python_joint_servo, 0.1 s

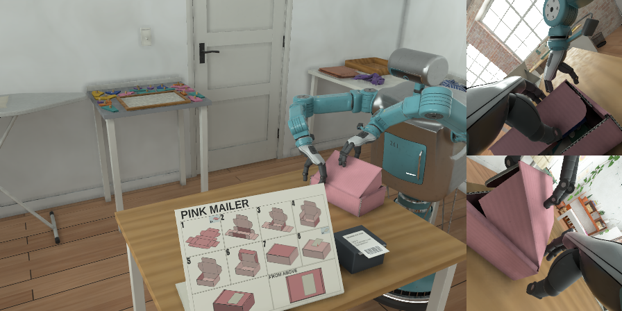R joints 101 35 -85 83 110 -56 -52, 610 -83 63, 17 8 -98, 1 100 8, 62, tips 15 8 125, 21 86 125, 4 85 125. L joints 137 -1 -109 123 59 -92 130, 482 -30 125, 35 2 -94, -94 -6 -35, 63, tips 15 -7 124, 21 -85 125, 4 -86 125. Torso joints 149. Base. Camera 1690 902 801, -53 -74 -41, -82 58 1
right.servo_j([1.769, 0.612, -1.482, 1.454, 1.918, -0.969, -0.903])
right.gripper.move(0.062)
right.move_thumb(0.015, 0.008, 0.125)
right.move_index(0.021, 0.086, 0.125)
right.move_middle(0.004, 0.085, 0.125)
left.servo_j([2.390, -0.016, -1.909, 2.140, 1.036, -1.612, 2.272])
left.gripper.move(0.063)
left.move_thumb(0.015, -0.007, 0.124)
left.move_index(0.021, -0.085, 0.125)
left.move_middle(0.004, -0.086, 0.125)
torso.move(0.149)
base.move(0.000, 0.000, 0.000)

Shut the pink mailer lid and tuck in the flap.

right.servo_j([1.768, 0.612, -1.482, 1.453, 1.919, -0.970, -0.906])
right.move_middle(0.004, 0.086, 0.125)
left.servo_j([2.370, -0.040, -1.943, 2.142, 0.992, -1.628, 2.309])
left.gripper.move(0.061)
left.move_thumb(0.015, -0.008, 0.124)
